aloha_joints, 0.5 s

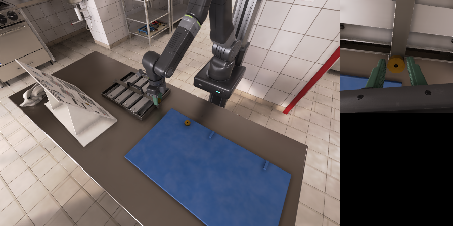R joints 12 39 93 0 48 66, 505 -158 927, 0 0 -100, -98 -20 0, 36. Torso joints 480. Base. Camera 923 223 1510, -51 -37 -78, -57 82 -2
[0.205, 0.675, 1.618, 0.003, 0.845, 1.159, 0.33, 0.480, 0.000, 0.000, 0.000]

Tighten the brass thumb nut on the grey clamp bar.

[0.207, 0.678, 1.615, 0.004, 0.851, 0.080, 0.33, 0.480, 0.000, 0.000, 0.000]
